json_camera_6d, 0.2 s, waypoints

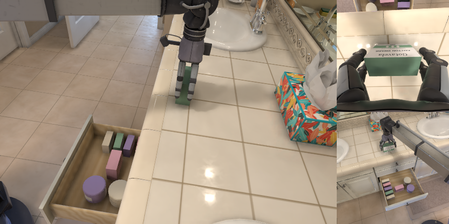R 54 -94 745, -10 73 67, 13 -66 74, 118, tips 18 -67 147, 18 67 147, -18 68 147, -18 -68 147. Camera 930, 10 -73 -67
{"arm": {"position": [0.054, -0.094, 0.745], "rotation": [-0.987, -0.160, 0.032, 0.131, -0.660, 0.740], "gripper": 0.118, "thumb": [0.018, -0.067, 0.147], "index": [0.018, 0.067, 0.147], "middle": [-0.018, 0.068, 0.147], "ring": [-0.018, -0.068, 0.147]}}

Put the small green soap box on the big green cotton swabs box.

{"arm": {"position": [0.054, -0.094, 0.745], "rotation": [-0.987, -0.160, 0.032, 0.131, -0.660, 0.740], "gripper": 0.126, "thumb": [0.018, -0.072, 0.146], "index": [0.018, 0.071, 0.147], "middle": [-0.018, 0.072, 0.147], "ring": [-0.018, -0.071, 0.146]}}
